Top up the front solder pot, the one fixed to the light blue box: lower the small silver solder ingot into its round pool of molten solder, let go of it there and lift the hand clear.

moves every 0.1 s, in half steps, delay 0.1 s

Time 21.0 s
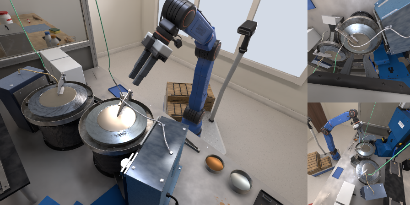C540 R485592392447582477540500408038

hold
hold
hold
hold
hold
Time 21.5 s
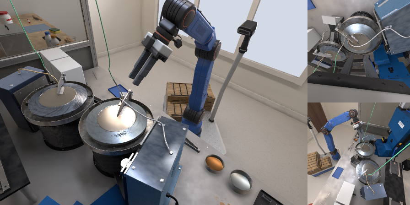C540 R485592392447582477540500408038

hold
hold
hold
hold
hold
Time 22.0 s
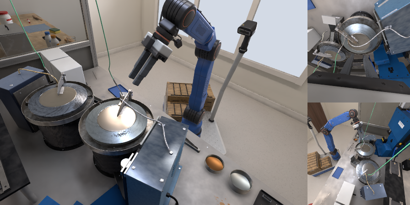C540 R485592392447582477540500408038

hold
hold
hold
hold
hold
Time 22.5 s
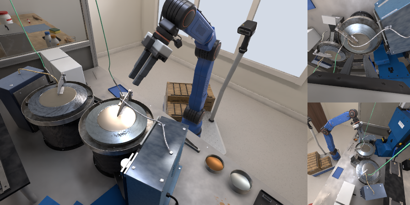C540 R485592392447582477540500408038

hold
